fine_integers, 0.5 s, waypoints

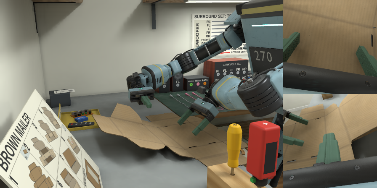R 517 -224 917, -7 96 -26, 100 7 0, 0. L 397 -89 852, 76 6 -65, 7 -100 0, 110. Base. Camera 819 807 1230, -25 -94 -24, -96 26 -3
51666,-22426,91731,-13466,-14373,-10268,0,39738,-8920,85172,-28259,-1048,-12942,11000,0,0,0

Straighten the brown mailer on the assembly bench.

56185,-26205,90422,-14681,-13111,-10941,18,37221,-9057,84620,-28298,-1189,-12819,11000,-4,2,1
